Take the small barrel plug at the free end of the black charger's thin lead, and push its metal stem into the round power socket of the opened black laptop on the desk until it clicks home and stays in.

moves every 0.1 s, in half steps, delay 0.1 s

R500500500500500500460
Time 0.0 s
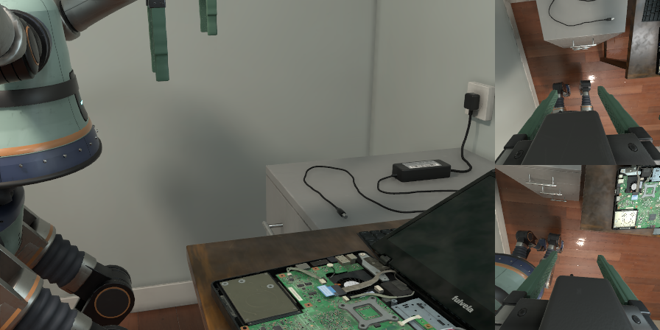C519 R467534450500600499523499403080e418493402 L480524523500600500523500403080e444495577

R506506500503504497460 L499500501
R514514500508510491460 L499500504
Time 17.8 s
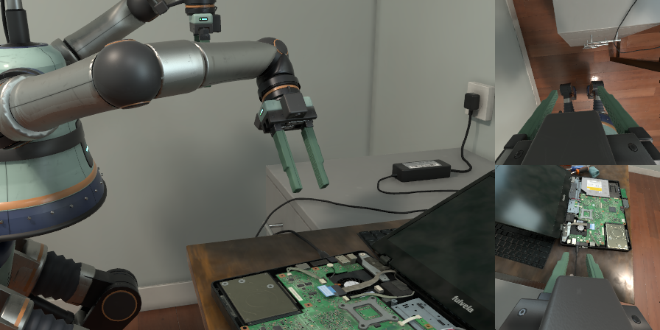C519 R523576442524575438407499464034e461529426 L474553547500600500523500403080e435512604

done
